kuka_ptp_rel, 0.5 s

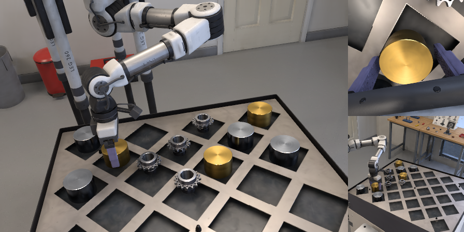R joints -35 96 94 128 95 81 21, 599 -194 30, 11 -5 -99, 90 -41 12, 91. Torso joints 681. Base. Camera 1230 -342 676, -66 37 -65, 55 83 -8

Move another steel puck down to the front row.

PTP_REL {A1 -0.35, A2 1.91, A3 -3.52, A4 0.18, A5 -3.67, A6 1.59, A7 0.32}
